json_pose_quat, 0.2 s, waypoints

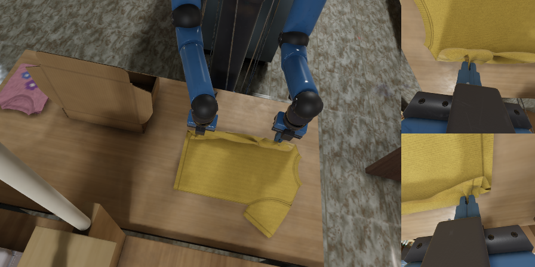R 444 19 38, -26 -3 -97, 14 -99 0, 5. L 414 288 100, -9 -2 -100, 1 -100 2, 3. Base. Camera 955 99 901, -49 -7 -87, -32 94 10
{"right": {"position": [0.444, 0.019, 0.038], "rotation": [0.007, 0.989, 0.071, -0.131], "gripper": 0.005}, "left": {"position": [0.414, 0.288, 0.100], "rotation": [0.008, 0.999, 0.006, -0.047], "gripper": 0.003}, "base": [0.000, 0.000, 0.000]}

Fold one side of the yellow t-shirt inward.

{"right": {"position": [0.447, 0.019, 0.037], "rotation": [0.008, 0.988, 0.071, -0.139], "gripper": 0.006}, "left": {"position": [0.435, 0.295, 0.081], "rotation": [0.014, 0.997, -0.041, -0.071], "gripper": 0.000}}
